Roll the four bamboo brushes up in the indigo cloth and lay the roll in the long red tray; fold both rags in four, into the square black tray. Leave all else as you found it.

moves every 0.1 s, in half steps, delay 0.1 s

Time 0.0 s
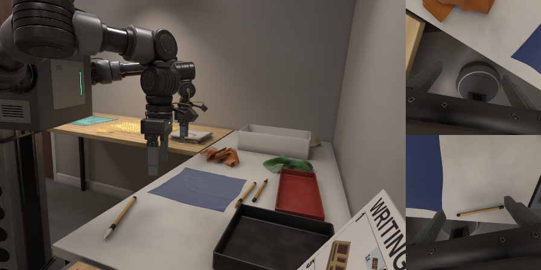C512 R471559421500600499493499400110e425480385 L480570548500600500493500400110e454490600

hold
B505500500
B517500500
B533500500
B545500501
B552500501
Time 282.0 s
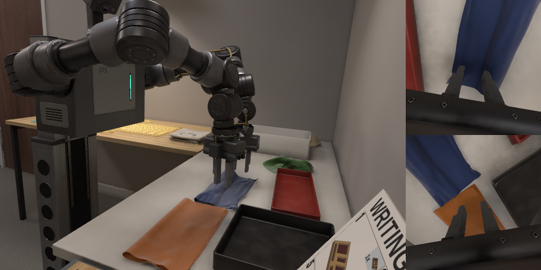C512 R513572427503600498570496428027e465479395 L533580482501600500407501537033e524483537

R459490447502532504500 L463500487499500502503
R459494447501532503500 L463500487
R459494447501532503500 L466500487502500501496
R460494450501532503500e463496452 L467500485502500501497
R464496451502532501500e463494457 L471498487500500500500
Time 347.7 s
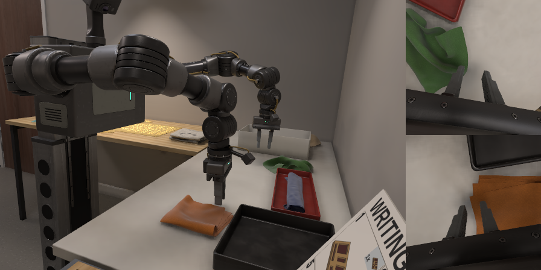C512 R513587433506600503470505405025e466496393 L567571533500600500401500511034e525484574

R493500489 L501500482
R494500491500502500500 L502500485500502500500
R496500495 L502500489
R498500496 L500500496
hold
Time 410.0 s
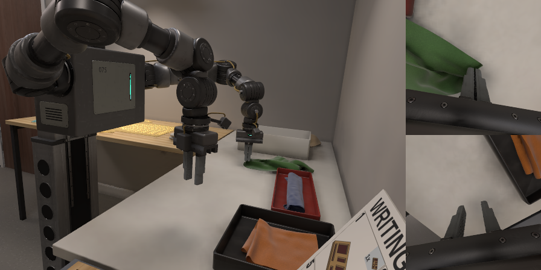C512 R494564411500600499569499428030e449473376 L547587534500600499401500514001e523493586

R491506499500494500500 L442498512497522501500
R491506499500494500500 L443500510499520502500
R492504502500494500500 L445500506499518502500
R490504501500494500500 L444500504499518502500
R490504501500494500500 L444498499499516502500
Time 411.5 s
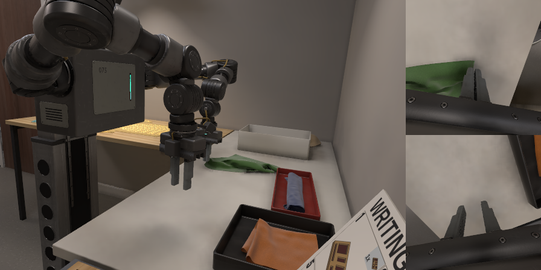C512 R487568411501600499580499440030e446475372 L503586520498600496413500549001e526493574

R490504501500494500500 L473500448e507496430
R490504501500494500500 L474500447497502501500e505492433
R491504499500494500500 L474502447e503498434
R491504499500494500500 L473502448
R490504501500494500500 L474504450
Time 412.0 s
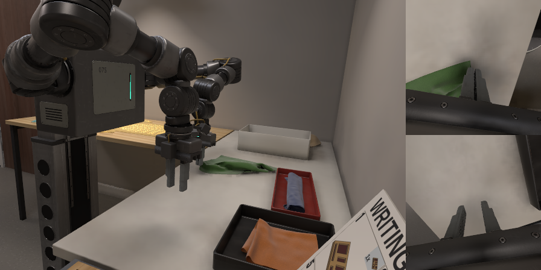C512 R484569412501600499583499445030e445476371 L497587508498600495414501550001e528492556

R492504502500494500500 L477502449
R493504500 L480500448
R494504499500496500500 L483500447
R493502500500496500500 L482502445
R493502500500496500500 L483504443497500501500
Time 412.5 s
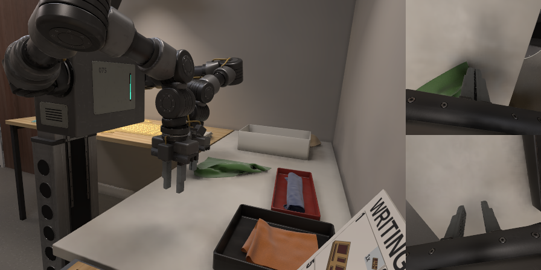C512 R482570412501600499586499448030e445476370 L491587494498600495414501550001e526494540

R493504500500496500500 L486504442
R493504500500496500500 L490506440499498502500
R493502500500496500500 L491506441500496500500
R496502500 L494506445
R496502500500498500500 L494506452498498499500e485500458
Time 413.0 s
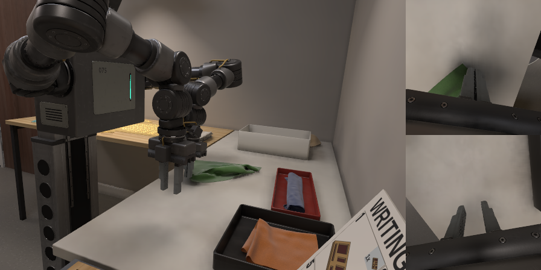C512 R481571412501600499587499451030e444477370 L488588478498600495413501549001e523496526

R497502501500498500500 L495504462
R497500501500498500500 L494502471
L496500484
hold
L500500500500498500500
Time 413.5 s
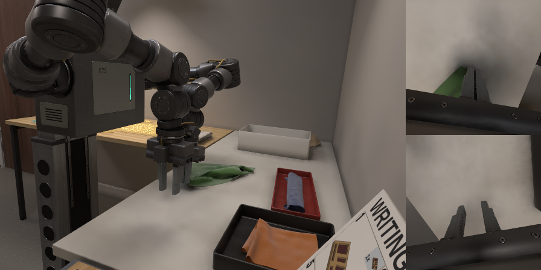C512 R480571411501600499588499453030e444477369 L487589470498600494412501548001e521496521

hold
hold
L502500501
R503500499 L505500499 B498500500
R509500496 L509500496 B495500500
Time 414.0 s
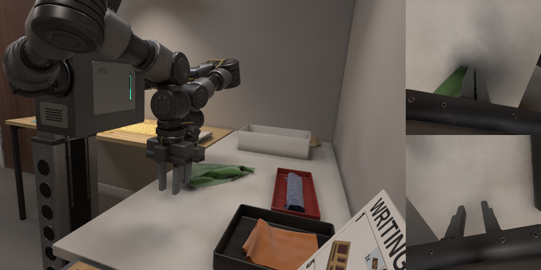C512 R480572411501600499588499452030e444477370 L487589470498600494412501548001e520496521

R515500495 L513498494 B492500500
R519500492e506496506 L518498494 B490500500
R521500492 L521498492 B488500500
R525498489 L525500489 B486500500
R525500489 L528500489 B486500500
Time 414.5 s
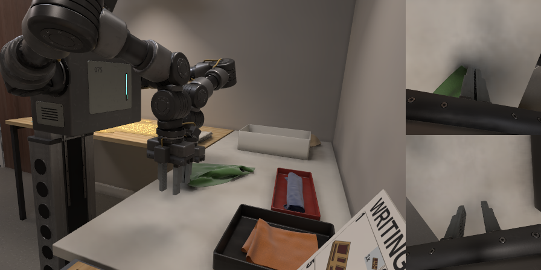C512 R480572412501600499588499452030e440477373 L487589471498600494412501547001e516496524

R525500489 L525500489 B486500500
R524500491 L522500490 B487500500
R519498492 L519500492 B489500500
R513500494 L515500495 B492500500
R509500496 L509500496 B495500500
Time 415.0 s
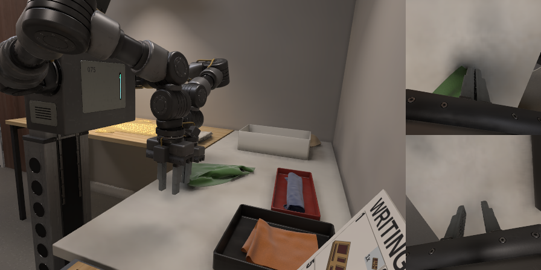C512 R480571412501600499588499452030e436477377 L487589471498600494412501547001e510496527

hold
R503500499
hold
hold
hold
R500500507500498500500 L499504502500498500515
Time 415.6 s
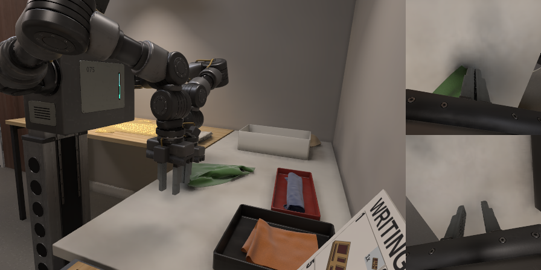C512 R480572412501600499588499452030e436478377 L487589471498600494412501547001e510496527

R502502513 L499508502500496500508
R503504518500496500500 L498510503503496499500
R503502523500496500500 L498508503503494499500
R502502524500494500500 L498502503503494499504
R502502524500494500500 L497494505503494499509
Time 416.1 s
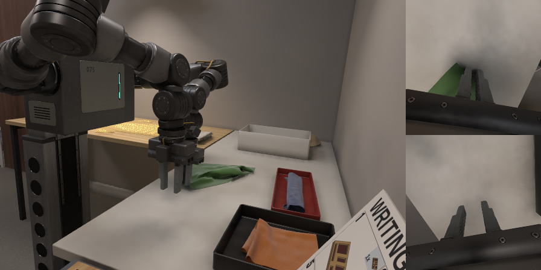C512 R481572416501600499590499456030e438478380 L487591471498600496410501544009e509497526

R502502527500494500500 L495488504503492499500
R502500527500494500500 L495484504503492499512
R501502529500494500500 L495480504503492499500
R503502530500494500503 L495478504503492499500
R504502533500494500500 L494478506503492499500e494476494
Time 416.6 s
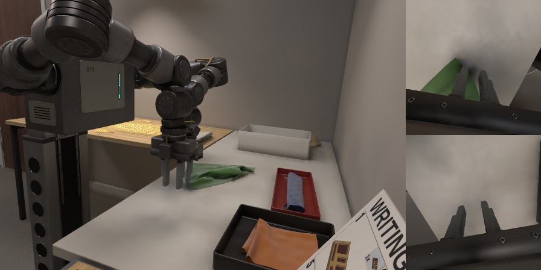C512 R481573424501600499592499461030e442478384 L485587472499600498407500537021e509494525

R505502531500494500500 L494478506503492499500e492470493
R504502533500492500497 L491480506503492499500e492474493
R504500533500492500500 L489482507503490499504
R504500533500492500500 L488486509501490498500
R504502533500492500500 L488488512501490498500e497482501
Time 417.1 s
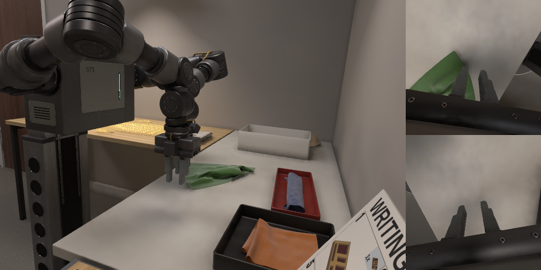C512 R483573432501600499594499467028e447479390 L483582474501600500404501529026e508489525

R503504534500492500500 L490492517500492500500e500484507
R503504534500492500500 L490496524502492501500e505490515
R504506535500492500500 L494498536500490500500
R504506535500492500500 L496498549500490500500
R503504537500492500500 L500498558500490500503
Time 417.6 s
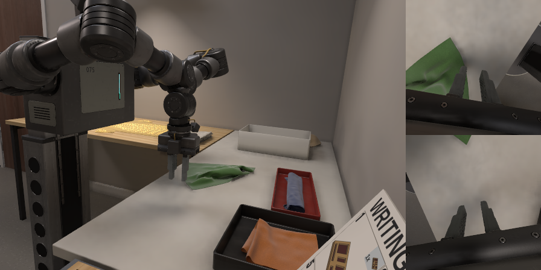C512 R484575441501600499597499474028e451480397 L481581482501600500402501521025e509486530

R503504537500492500503e515500525 L503500565500492500500
R504504535500492500500e514498527 L504500570502492501500
R506504532500494500500e514500527 L507498577502492501496
R505504534500494500496e512498526 L509496578500492500500
R505504534500492500500 L511496579500492500500
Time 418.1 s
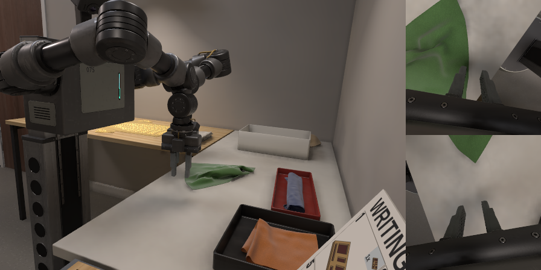C512 R485576450501600499598499480031e455480404 L483580501501600500401501513024e514486546

R504504533500492500500 L510500581500492500500
R502504532501494498500 L511500579502494501500
R504504528501494498500 L511502574502494501500e504498579
R502504527500494500500 L513502568500494500500e499498579
R502504524500494500500 L512500561500494500500
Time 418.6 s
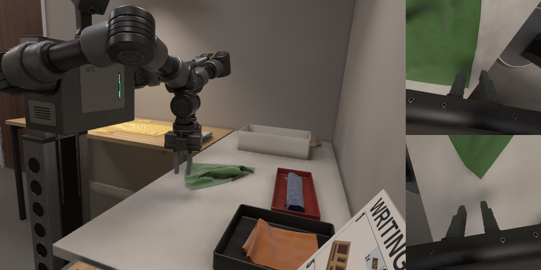C512 R486577458501600499599499486027e458480411 L486580521501600500400501507024e515486568

R500504523500494500500 L509498555500496500504
R501504522 L508498545502496501500
R502504520500496500503 L505500534
R503506518500496500500 L503508518500498500497
R502506515500496500497 L501516505
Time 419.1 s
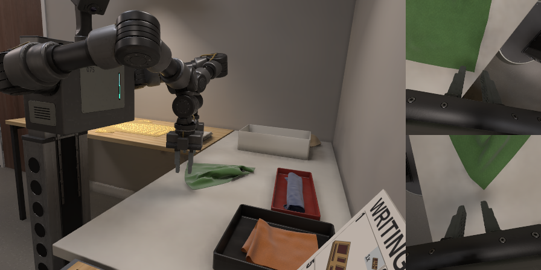C512 R487578464501600499600499491030e460482416 L488581531500600500400500504027e513487580

R502506513 L500522500
R501506510500498500500 L498522499
R499508506 L498514499
R499510502
R500512500 L500500500
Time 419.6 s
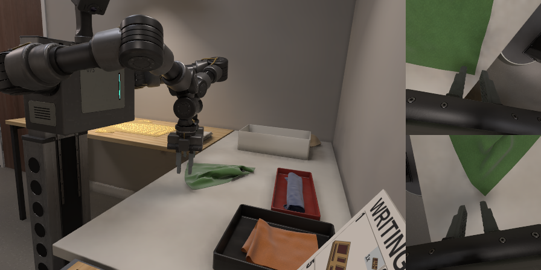C512 R487580466501600499600499492026e461483418 L487585531500600500400500504026e514491580

R500514500
R500512500
R500508500
R500504500
hold
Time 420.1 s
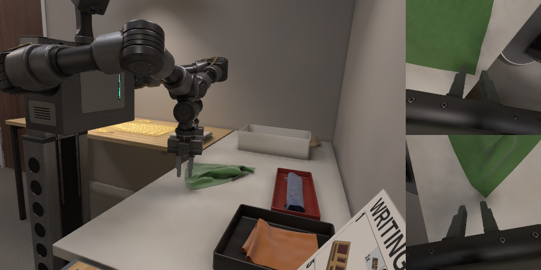C512 R487583466501600499600499492026e462485418 L487585531500600500400500504026e514491580

hold
R506506501501486498500 L499502502501500498500
R511512504501470498500 L498506503501498498500
R511514504501464498500 L497508505499496497500
R511512504502466497500 L497508505500496496500
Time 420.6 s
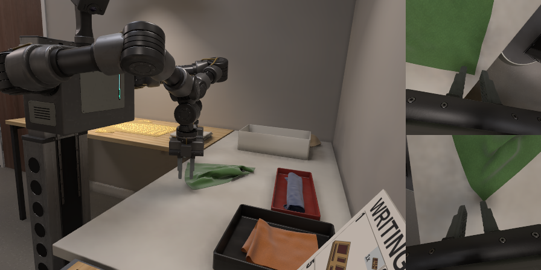C512 R489585467502600500600498509026e462486419 L487586532501600500400501502026e514492579

R512512503502466497500 L497508505500496496500
R514514504502466497500 L496508502
R516514505500464496500e503498514 L496508502501496498500
R516514505499468497500 L498508503499496497500
R508518502499480497500 L498514503
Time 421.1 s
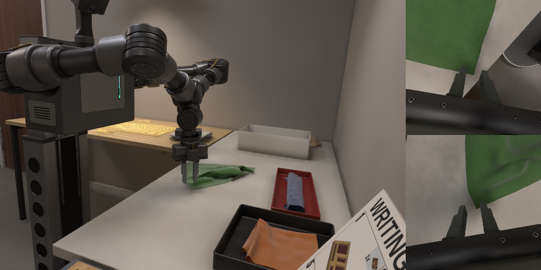C512 R493588469504600502592495539026e463487422 L487588533504600501400504499026e515494578

R499524502 L499522502
R498524499 L500526500
R498524499 L501524498
R498516499 L500516500
hold
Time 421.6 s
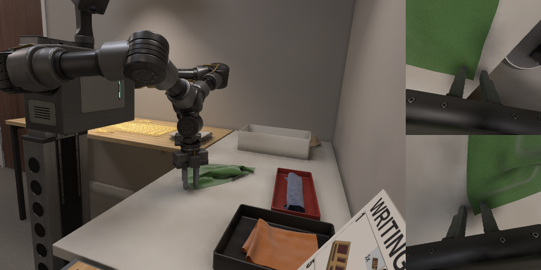C512 R492594469505600502591495542026e464491422 L486593533505600500400505499026e515499578

hold
R500502500500500500496 L500504500500500500496
R502502501 L502504501501500498500
R503502502500500500492 L504504500501500498493
R506502501501500498500
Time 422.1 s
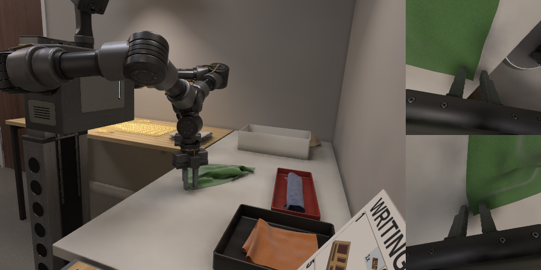C512 R493594469505600502591494542018e464491422 L487593533505600501400505499019e515499577

R506502501501500498497 L504504500501500498496
R506502501501500498500 L507502500499500497500
R506502501501500498496 L507502500499500497496
R506502501502500497500 L506502501500500496500
R506502501502500497497 L504502500500500496497
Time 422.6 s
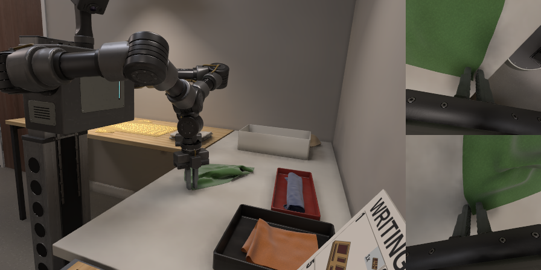C512 R494594469507600503590492542012e464491422 L488593533508600500400508499011e515499577

R506502501503500495500 L504502500501500494500
R504504500503500495497 L504502500501500494497e503494488
L504502500500500496500e502488489
R502504501501502498500 L503502502499500497504e499486486
R503506502501502498500 Le500494493
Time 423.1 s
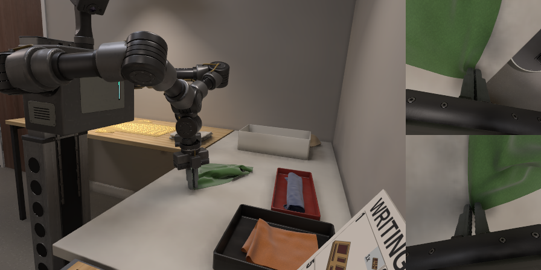C512 R495593470511599505590488542007e463491420 L489593533512599500401512499002e516496574

R502506501
hold
L502502501502500501495
hold
hold
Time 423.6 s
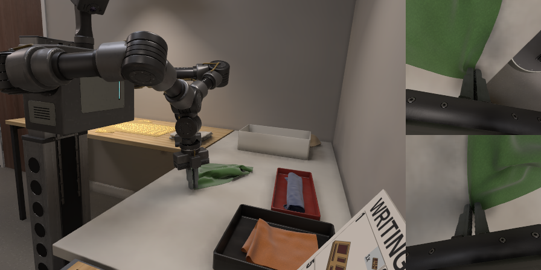C512 R495593470512599505590487541007e463491420 L489593533512599501401512499002e516496573

hold
L500502500
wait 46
R500502500 L500500500
R501500498 L500498500
hold
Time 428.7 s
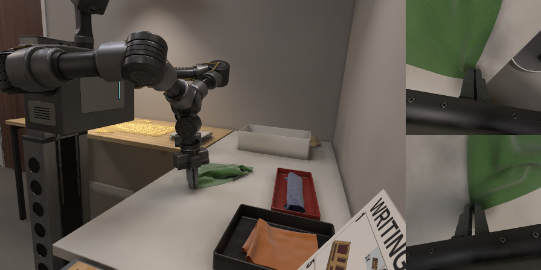C512 R495593470512599505590487541006e463491420 L489593533512599501401512499002e516496573

R500500500 L500496500
R500494500500500500490 L500490500
R500486500 L500484500
R500482500 L500480500
R499480502 L500482500
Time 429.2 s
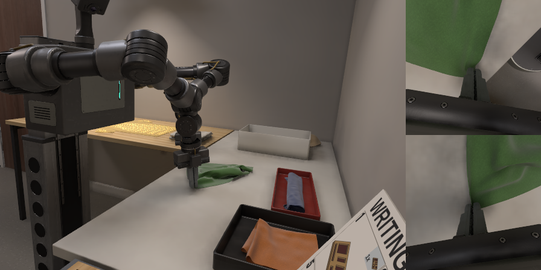C512 R495591470511599505590487542002e463489419 L489591533512599501401512499002e515493573

R497488501 L500490500
L500496500
R501500498
hold
hold
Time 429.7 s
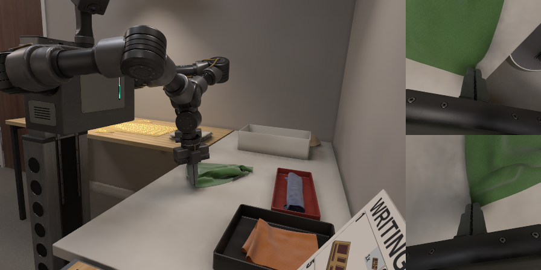C512 R495589470511599505590487542002e462488419 L489589533512599501401512499002e515492574

hold
R497488498498506499500 L504490498498502499500
R496476495497512501500 L510476499498504499500
R494464494497516501500 L513466498498506499500
R493460496497520501500e494466506 L513460498497506501500
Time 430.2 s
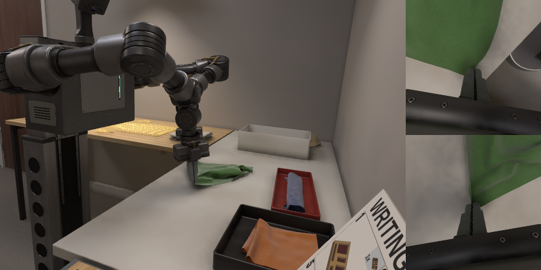C512 R494585469512599503593488535002e462485419 L491585533512599500401512502002e514488576

R493458496496524500500 L515456498497508501500
R496456495496524500500 L518454497498508499500
R494454494496524500500 L520452498498508499500e483456527
R494452491497524498500 L520450498498508499500e479446527
R492450493497522498500 L519450495498510499500e478442522
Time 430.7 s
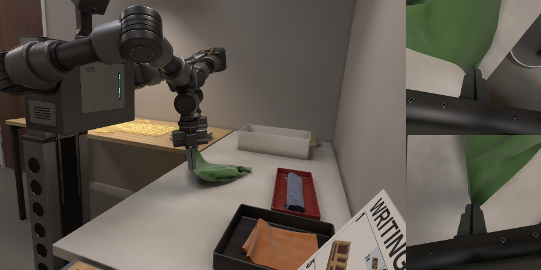C512 R493573467513599497598488514002e460476420 L495572532512599497401513508002e510477584

R494452494497520498500 L520454494499510497500e481454516
R499452497499518495500 L523454493499508497500e482464515
R502452497500518496500 L524454491500508496500e485468514
R503452495501516494500 L525452489499508495500e484470511
R507454492500516493500 L527452490500508493500e486472512
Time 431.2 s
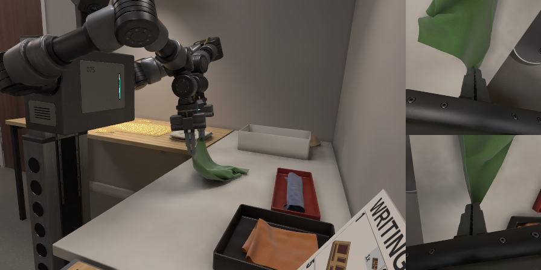C512 R493560466516599494599484498002e456467420 L501560530515599495403516516002e505467588

R510452492498514492500 L530452490498508492500e483472513
R512452491498514492500 L532450489498508492500
R512452491501514491500 L533450487498508492500
R513454489501514491500e478460501 L533450485499508490500
R515452490499512490500e475450511 L533452485497508489500
